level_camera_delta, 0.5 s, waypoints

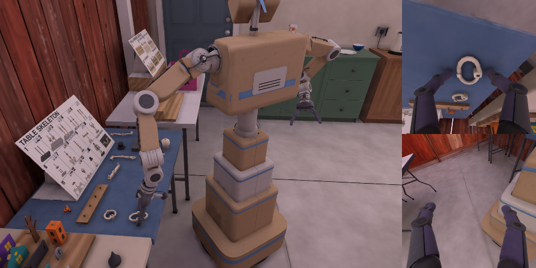R 575 718 1280, -16 51 -85, -91 26 33, 126, tips 0 -74 146, 0 74 147. L -265 865 759, -34 94 -6, 18 0 -98, 66, tips 0 41 146, 0 -41 146. Base. Camera 881, 0 53 85, 100 1 0

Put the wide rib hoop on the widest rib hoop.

R500500500500500500500i500500500 L500502499500500500490t500495500i500505500 B500500500
